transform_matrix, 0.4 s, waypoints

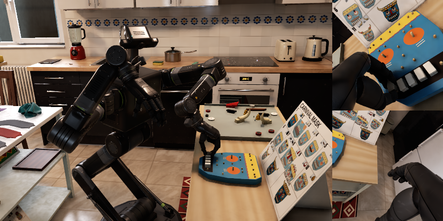R 380 -350 291, 0 0 -100, 100 0 0, 96, tips 15 -12 123, 21 106 124, 4 106 125, -13 107 122, -28 104 102. L 463 -51 48, 0 0 -100, -90 -44 0, 12, tips 15 -28 125, 24 -57 126, 6 -53 125, -10 -43 56, -22 -42 51. Base. Camera 953 -1075 651, -54 77 -34, 83 56 -3
right matrix: 0.002 1.000 0.004 0.380 1.000 -0.002 0.001 -0.350 0.001 0.004 -1.000 0.291; gripper: 0.096; thumb: 0.015 -0.012 0.123; index: 0.021 0.106 0.124; middle: 0.004 0.106 0.125; ring: -0.013 0.107 0.122; little: -0.028 0.104 0.102
left matrix: 0.442 -0.897 0.003 0.463 -0.897 -0.442 0.002 -0.051 -0.001 -0.003 -1.000 0.048; gripper: 0.012; thumb: 0.015 -0.028 0.125; index: 0.024 -0.057 0.126; middle: 0.006 -0.053 0.125; ring: -0.010 -0.043 0.056; little: -0.022 -0.042 0.051
base: 0.000 0.000 0.000

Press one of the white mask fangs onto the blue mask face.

right matrix: 0.002 1.000 0.003 0.381 1.000 -0.002 -0.004 -0.351 -0.004 0.003 -1.000 0.290
left matrix: 0.448 -0.894 0.001 0.463 -0.894 -0.448 0.002 -0.050 -0.002 -0.002 -1.000 0.048; gripper: 0.001; thumb: 0.015 -0.038 0.122; index: 0.024 -0.052 0.125; middle: 0.006 -0.049 0.123; little: -0.022 -0.042 0.052
base: 0.000 0.000 -0.001
